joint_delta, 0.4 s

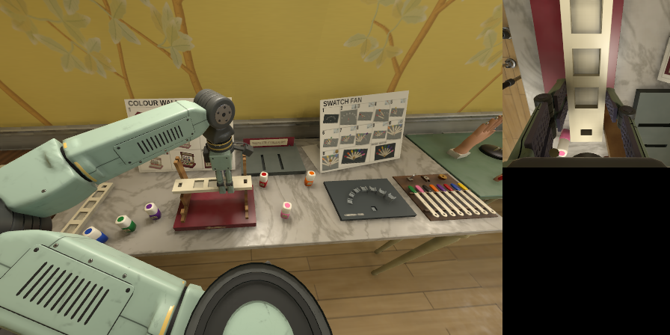R joints -85 108 75 125 67 91 39, 574 116 130, 0 -1 -100, 99 15 0, 49. Torso joints 616. Base. Camera 237 7 547, 70 6 -72, 9 -100 0

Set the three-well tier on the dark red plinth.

R502495510504511494498491 B500500500
